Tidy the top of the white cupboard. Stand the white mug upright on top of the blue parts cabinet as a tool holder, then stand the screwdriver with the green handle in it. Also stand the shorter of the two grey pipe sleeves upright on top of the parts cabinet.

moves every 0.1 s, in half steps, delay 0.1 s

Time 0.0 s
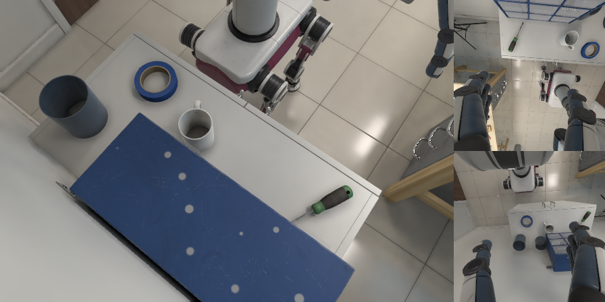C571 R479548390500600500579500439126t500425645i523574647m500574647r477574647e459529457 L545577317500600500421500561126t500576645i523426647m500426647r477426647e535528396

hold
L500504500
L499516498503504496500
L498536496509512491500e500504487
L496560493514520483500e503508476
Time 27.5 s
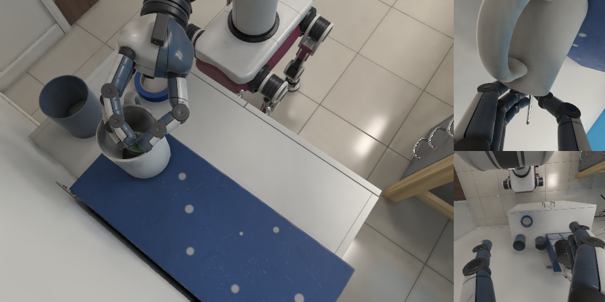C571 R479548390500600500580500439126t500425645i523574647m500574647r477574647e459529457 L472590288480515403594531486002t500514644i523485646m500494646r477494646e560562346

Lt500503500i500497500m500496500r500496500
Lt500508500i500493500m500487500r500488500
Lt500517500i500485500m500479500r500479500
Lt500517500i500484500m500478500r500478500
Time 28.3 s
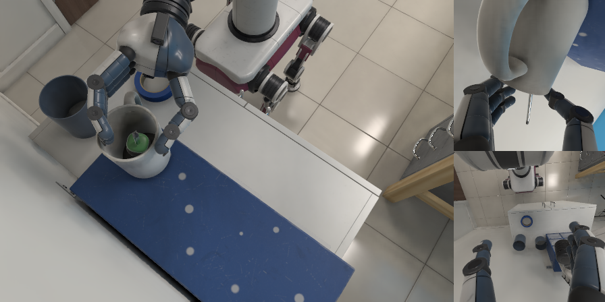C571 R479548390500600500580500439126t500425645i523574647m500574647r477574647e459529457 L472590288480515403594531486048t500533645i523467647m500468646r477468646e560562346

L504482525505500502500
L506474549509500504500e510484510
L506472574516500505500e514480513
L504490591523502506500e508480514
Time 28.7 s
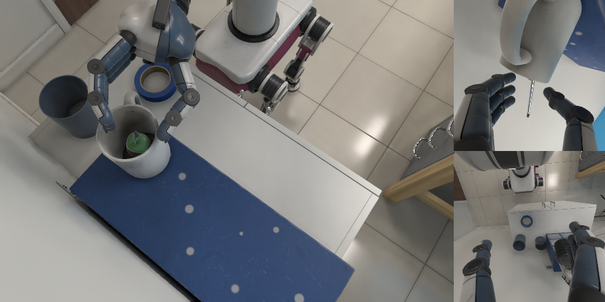C571 R479548390500600500580500439126t500425645i523574647m500574647r477574647e459529457 L472587293480518404593533487047t500533645i523469647m500468646r477468646e562560348

L496518598532502508500e498482513
L484544593538500507500e482492505
L473562581539500504500e468500499
L463574561539498501500e453510493
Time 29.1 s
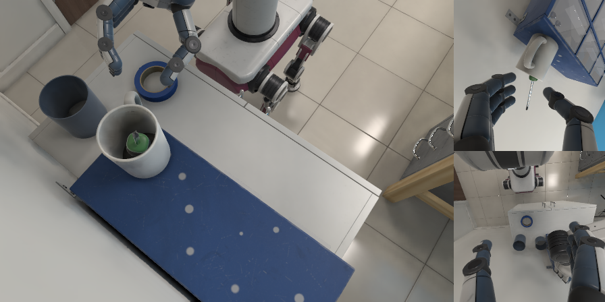C571 R479548390500600500580500439126t500425645i523574647m500574647r477574647e459529457 L472590313478537410591540493046t500533645i523469647m500469646r477469646e562557350

L456578544541496500500e447518490
L451580527540492499500e440524489
L448580512538490495500e432528491
L449578503537488493500e432534491
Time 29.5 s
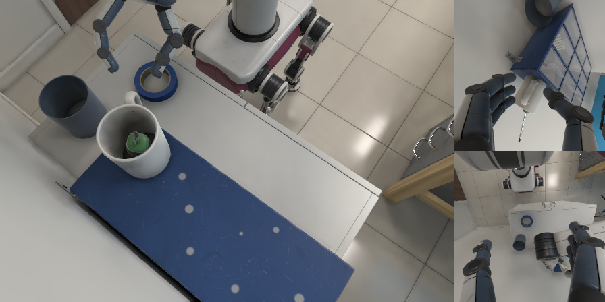C571 R479548390500600500580500439126t500425645i523574647m500574647r477574647e459529457 L463606323480560423591540508046t500533645i523469647m500469646r477469646e551560348

L452576496535486493500e430542492
L455578488532482492500e429546495
L460580481531480490500e431548499
L468580479529478491500e432552500
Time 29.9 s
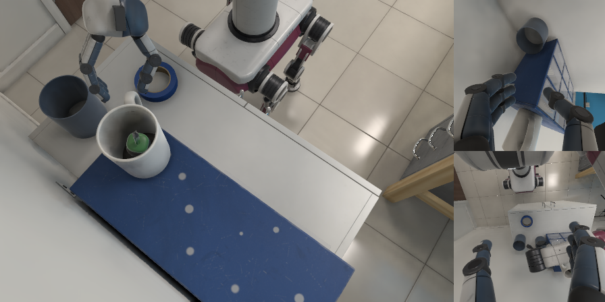C571 R479548390500600500580500439126t500425645i523574647m500574647r477574647e459529457 L453623323492579439591530527046t500533645i523469647m500469646r477469646e536568347

L476584477529476491500e439556501
L483588473527474490500e443562504
L489594472525474491500e446568504
L494596476523476492500e449570507
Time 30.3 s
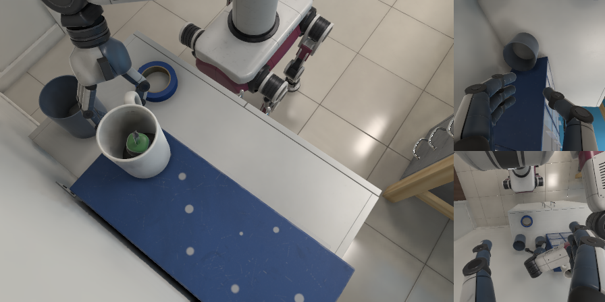C571 R479548390500600500580500439126t500425645i523574647m500574647r477574647e459529457 L448641318508590458586515549046t500533645i523469647m500469646r477469646e522580347

L499596478519478492500e457570509
L501582481513484495500e468560508
L503560489508490498500
L504534495504494500500
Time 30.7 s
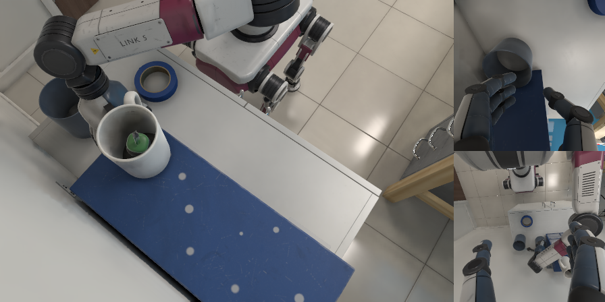C571 R479548390500600500580500439126t500425645i523574647m500574647r477574647e459529457 L447661314519595474578502563046t500533645i523469647m500469646r477469646e512595349

hold
L499502498
hold
hold
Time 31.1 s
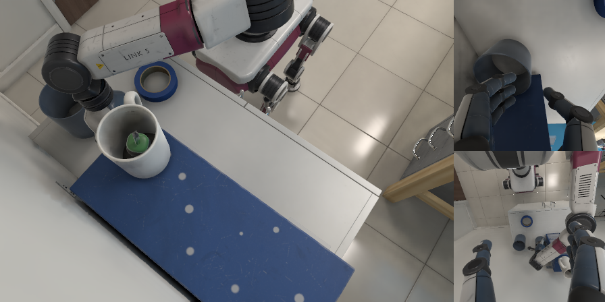C571 R479548390500600500580500439126t500425645i523574647m500574647r477574647e459529457 L448665313520595476576500565046t500533645i523469647m500469646r477469646e511598350

L499516498t500496500i500504500m500504500r500504500
L497532495t500495500i500505500r500505500
L499548494i500505500m500504500
L503554494t500495500i500505500m500504500r500505500
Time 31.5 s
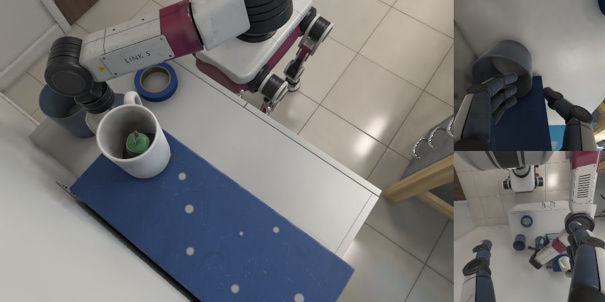C571 R479548390500600500580500439126t500425645i523574647m500574647r477574647e458529457 L448668312520595476576500565041t500530645i523472647m500471646r477471646e511600350

L505548493t500495500i500505500m500504500r500504500
L504536495t500495500i500505500m500504500r500504500
L503518496t500495500i500505500m500504500r500504500
L502506499t500495500i500505500m500504500r500504500
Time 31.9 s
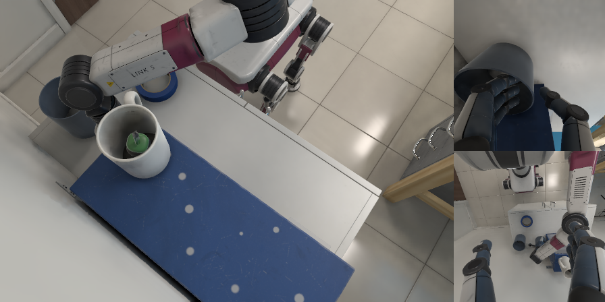C571 R479548390500600500580500439126t500425645i523574647m500574647r477574647e459529457 L448678311520595476576500565032t500525645i523478647m500476646r477476646e510604350

Lt500495500i500505500m500504500r500504500
Lt500496500i500505500m500504500r500504500
Lt500496500i500505500m500504500r500504500
Lt500496500i500505500m500504500r500504500
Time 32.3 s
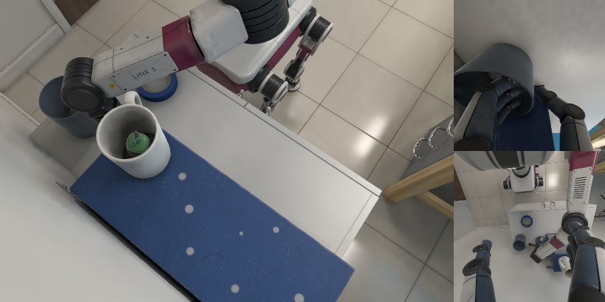C571 R479548390500600500580500439126t500425645i523574647m500574647r477574647e459529457 L448679311520595476576500565022t500520645i523483647m500480646r477481646e510605350

Lt500496500i500505500m500504500r500504500
Lt500496500i500505500m500504500r500504500
Lt500496500i500506499m500504500r500504500
Lt500496500i500506499m500504500r500504500
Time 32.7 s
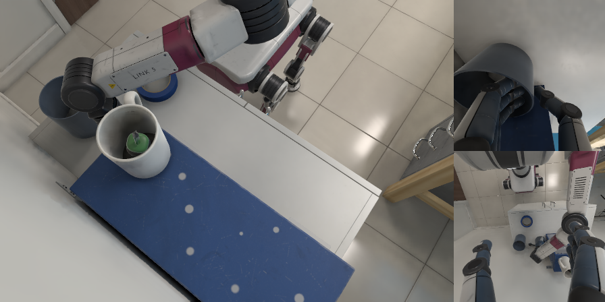C571 R479548390500600500580500439126t500425645i523574647m500574647r477574647e459529457 L448679311520595476576500565013t500516645i523489647m500485646r477486646e510605350

Lt500501500i500501500m500504500r500504500
Lt500501500m500504500r500500501
Lm500504501r500499500
L500502500m500504501
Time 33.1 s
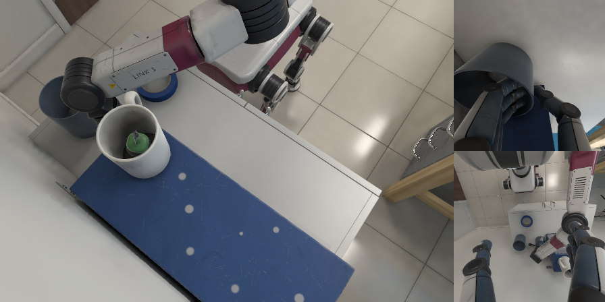C571 R479548390500600500580500439126t500425645i523574647m500574647r477574647e459529457 L448679311520595476576500565008t500515645i523491647m500490646r477488647e510605350

Lm500505500
Lt500494498i500503499m500502499r500504499
Lt500486494i500508497m500505497r500509497
Lt500483492i500510496m500506496r500510496
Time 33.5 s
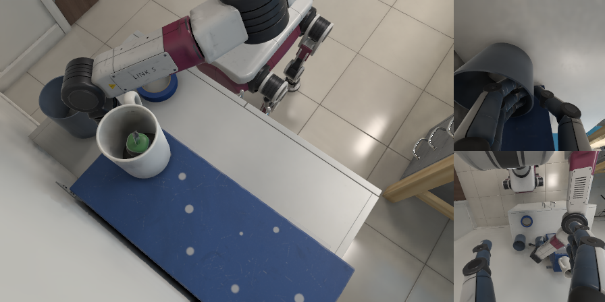C571 R479548390500600500580500439126t500425645i523574647m500574647r477574647e459529457 L448679311520595476576500565003t500515645i523491647m500494647r477488647e510605350

Lt500485493
Lt500485493i500511495
Lt500484493m500505498r500509497
hold
Li500512495
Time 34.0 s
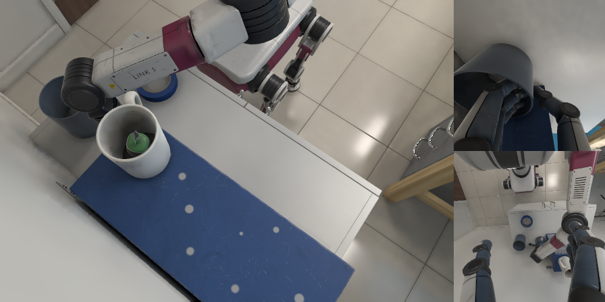C571 R479548390500600500580500439126t500425645i523574647m500574647r477574647e459529457 L448679311520595476576501565000t500513644i523492647m500496645r477490646e510605350

Lt500483492r500510496
Lm500506497
hold
L500498500t500482491i500513494
L500488504500502500500r500511496
L502476508500506500500t500481490r500511495e513488491
L505462518500508500500i500514494m500507497e519476485
L509450529500510500500r500512495e524464482
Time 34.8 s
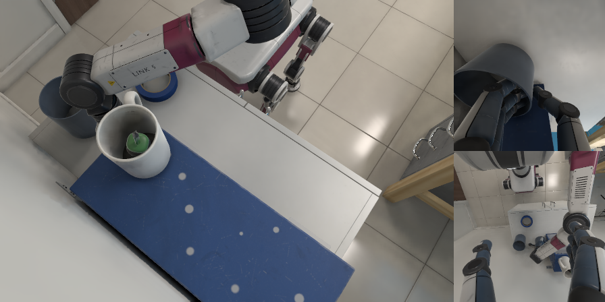C571 R479548390500600500580500439126t500425645i523574647m500574647r477574647e459529457 L449677312519595475577501564000t500512644i523492647m500496645r477490646e511603349

L512436543500514500500t500481491i500515493m500508496
L519424556502516499500
L526418561502518499500
L531416561502518499500e544442490
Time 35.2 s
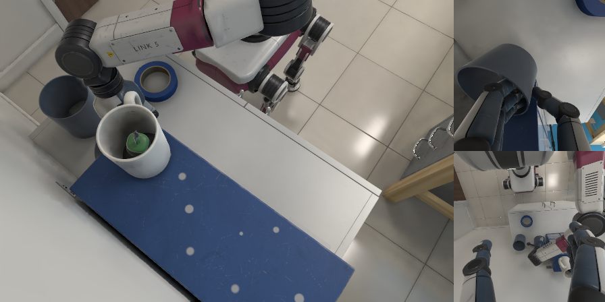C571 R479548390500600500580500439126t500425645i523574647m500574647r477574647e459529457 L451664320517595473583501556000t500511643i523492647m500496645r477490646e519593346

L538416557502518499500e549450489
L542414552502520499500e553446494
L551414543502520499500e561448494
L557414533501518497500e566452496
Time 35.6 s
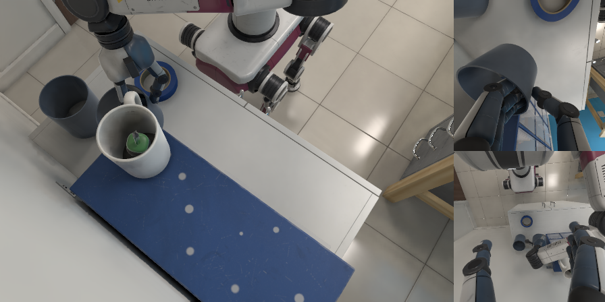C571 R479548390500600500580500439126t500425645i523574647m500574647r477574647e458529457 L458646332513595471590501544000t500511643i523492647m500495645r477490647e530581344

L563416520501518497500e569458497
L570418508502520499500e578462497
L574420494502518499500e583470498
L576424481502518499500t500482491i500516492r500513494e585478497
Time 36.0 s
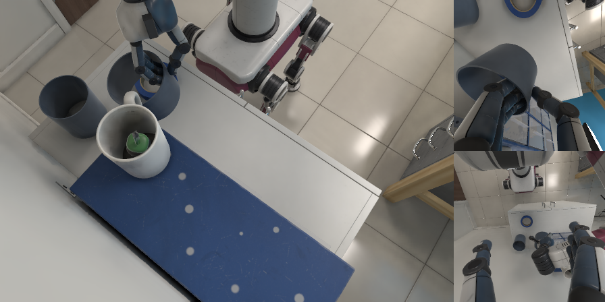C571 R479548390500600500580500439126t500425645i523574647m500574647r477574647e458529457 L471629337509595470595501530000t500511643i523491647m500495645r477490647e545572343

L577430470499516498500e584472509
L578434463499516498500e586470515
L575436455502516499500e582484513
L575438450502514499500e578484517
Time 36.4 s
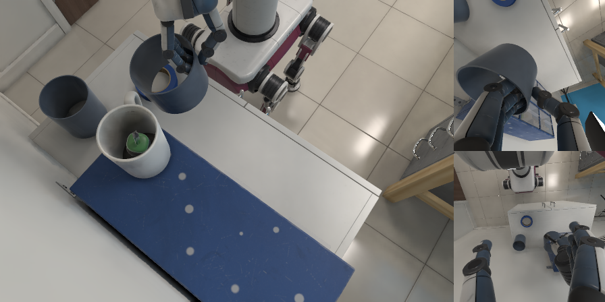C571 R479548390500600500580500439126t500425645i523574647m500574647r477574647e458529457 L487614331505595468598501518000t500511643i523492647m500495645r477490647e563566344

L573444442500514500500e570486519
L568448436499514498500e558496514
L561450428499512498500e542508507
L556454422499510498500
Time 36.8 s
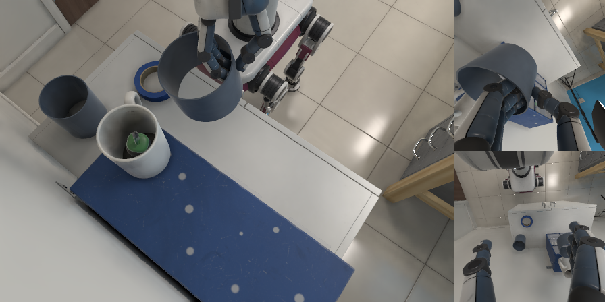C571 R479548390500600500580500439126t500425645i523574647m500574647r477574647e458529457 L503602320502595469600501507000t500511643i523492647m500495645r477490647e579565347

L544458413500508500500
L533464405498506501500
L512472400497504499500t500483492i500517492
L492482397
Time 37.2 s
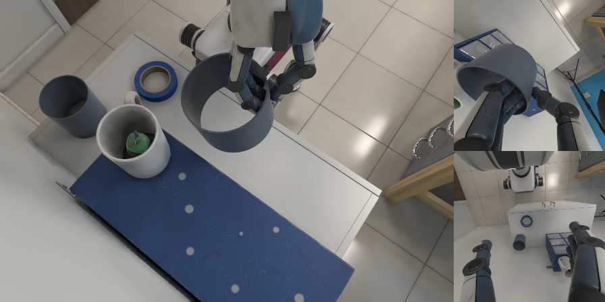C571 R479548390500600500580500439126t500425645i523574647m500574647r477574647e459529457 L512593302499595470600501501000t500511643i523492647m500495645r477490647e582566348

L473496399e421500484
L458506402e406510482
L452516415
L451522431
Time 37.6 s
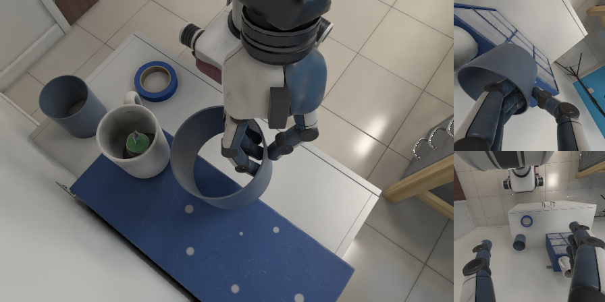C571 R479548390500600500580500439126t500425645i523574647m500574647r477574647e459529457 L509591281500595470600500500000t500511644i523492647m500496645r477490647e566565345

L461524453
L474524473
L487516489
L494506497
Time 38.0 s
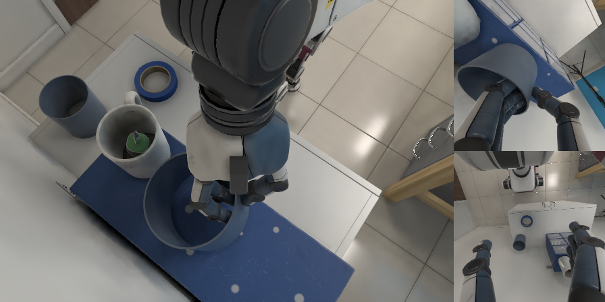C571 R479548390500600500580500439126t500425645i523574647m500574647r477574647e459529457 L501596270500595469600500500000t500511644i523492647m500496645r477490647e551568344

hold
Li500517491r500514493
hold
L502502499500500504500
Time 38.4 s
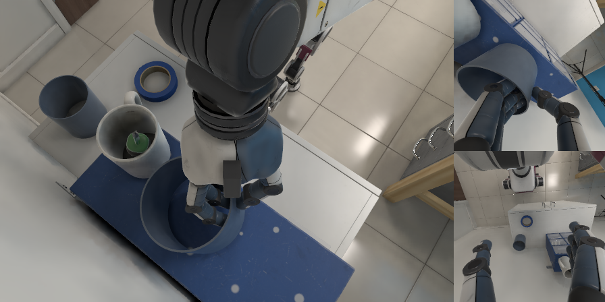C571 R479548390500600500580500439126t500425645i523574647m500574647r477574647e459529457 L500597269500595468600500500000t500511644i523492647m500496645r477490646e550568344

L504506498500500509500
L506510499499500512500
L504510500498500513500
L504510500499500514500
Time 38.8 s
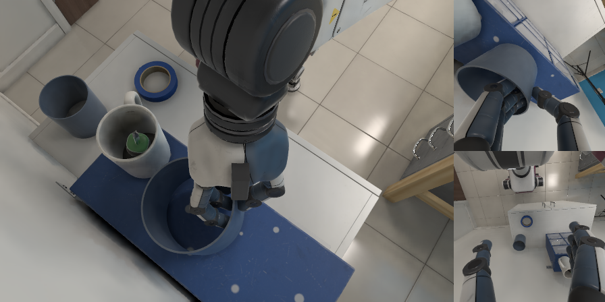C571 R479548390500600500580500439126t500425645i523574647m500574647r477574647e459529457 L501598269496595468600505500000t500511644i523492647m500496645r477490646e554569343

L504510498500500513500
L505510497500500513500
L504510498500500513500t500483493m500507497
L504512500499500512500
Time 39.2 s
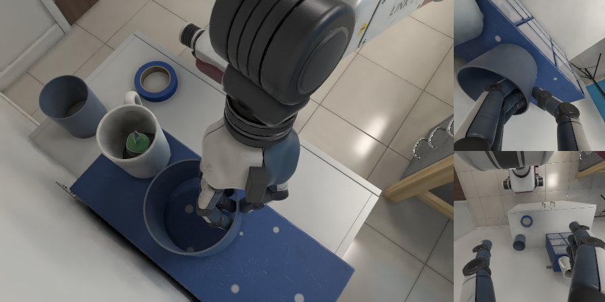C571 R479548390500600500580500439126t500425645i523574647m500574647r477574647e459529457 L501600269487594468599514500000t500511644i523492647m500496645r477490646e562571342

L504512500499500507500
L502510499
L500510500
L500510500
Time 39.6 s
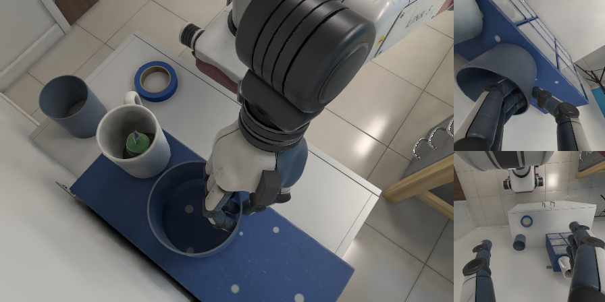C571 R479548390500600500580500439126t500425645i523574647m500574647r477574647e459529457 L502603269482593467598519500000t500512644i523492647m500496645r477490646e566573341

L500510500
L500508500
L500510500
L500500500
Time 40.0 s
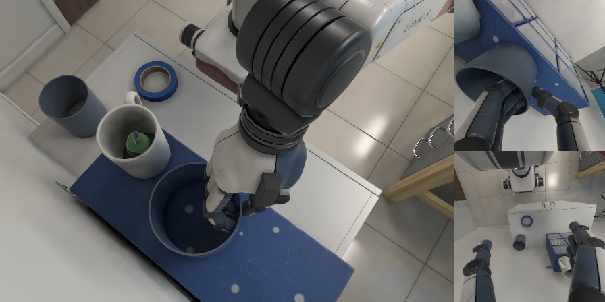C571 R479548391500600500580500439126t500425645i523574647m500574647r477574647e459529457 L502604269482593467598520500000t500512644i523492647m500496645r477490646e567573341

hold
hold
hold
hold
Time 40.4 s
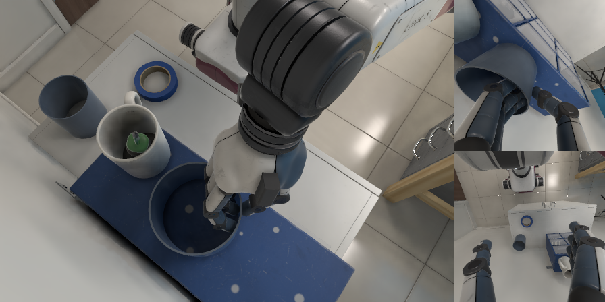C571 R479548390500600500580500439126t500425645i523574647m500574647r477574647e458529457 L502604269482593467598519500000t500512644i523492647m500496645r477490646e567573341

hold
Lt500491497i500509496m500503499r500507497
L500498500t500501500i500501500m500501500r500501500
L500496500t500502500i500499500m500499500r500499500
L498494501t500503500i500498500m500497500r500497500
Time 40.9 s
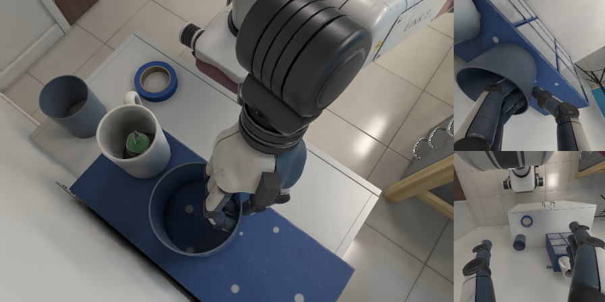C571 R479548390500600500580500439126t500425645i523574647m500574647r477574647e459529457 L502604269482593467598519500000t500512644i523491647m500495646r477489647e567573341

L499484503t500503499i500497499m500496499r500496499
L500470504t500508500i500489499m500488500r500492500
L501454506t500516500i500482500m500482501r500485500
L501444511i500483500m500481501r500485500
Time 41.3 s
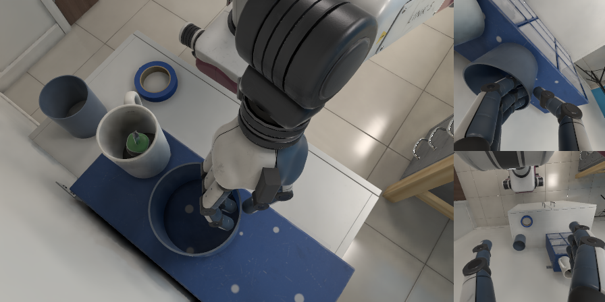C571 R479548390500600500580500439126t500425645i523574647m500574647r477574647e459529457 L502601269482593467598520500009t500517644i523487647m500490645r477485646e566572342

L509440520m500486501
L518444533t500505500
L536460549e551488511
L548476563e580500514
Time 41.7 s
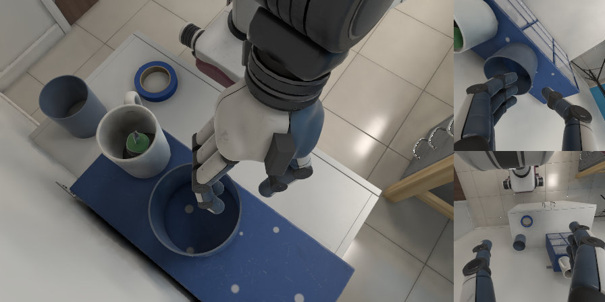C571 R479548390500600500580500439126t500425645i523574647m500574647r477574647e459529457 L504589273481593467598520500041t500530645i523471647m500471647r477471646e566566345

L552486567e582506513
L548488563
L536492549
L524496532
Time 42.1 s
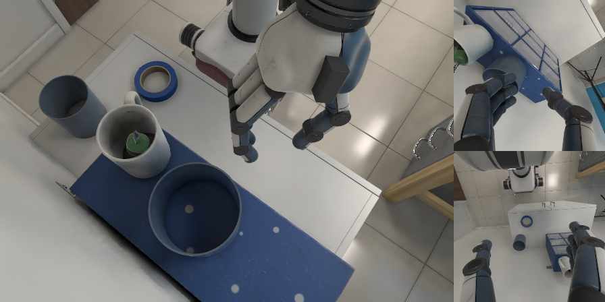C571 R479548390500600500580500439126t500425645i523574647m500574647r477574647e458529457 L514585287481592467598520500043t500531645i523470647m500470647r477470646e582567347

L513498516
hold
hold
hold
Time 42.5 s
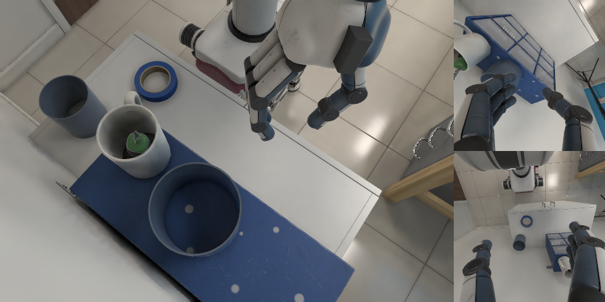C571 R479548390500600500580500439126t500425645i523574647m500574647r477574647e459529457 L517584291481593467598520500043t500531645i523470647m500470647r477470646e587567349

hold
hold
L500500500
hold
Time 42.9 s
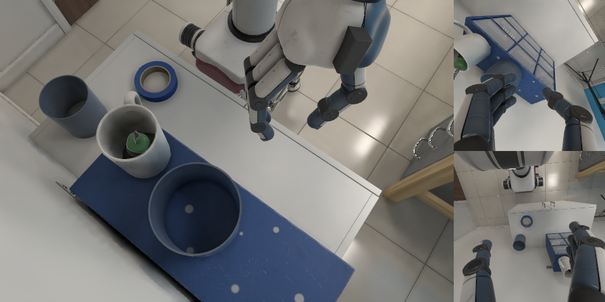C571 R479548390500600500580500439126t500425645i523574647m500574647r477574647e459529457 L517584291482593467598520500043t500531645i523470647m500470647r477470646e587567349

hold
hold
hold
hold
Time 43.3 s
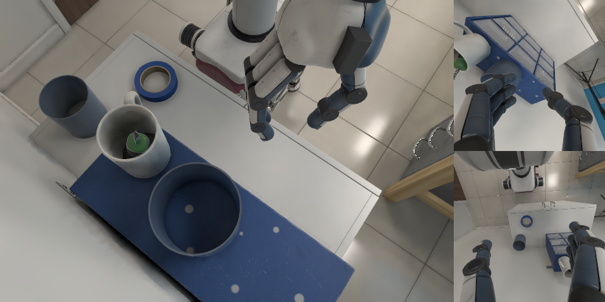C571 R479548390500600500580500439126t500425645i523574647m500574647r477574647e459529457 L517584291482593467598520500043t500531645i523470647m500470647r477470646e587567349

done
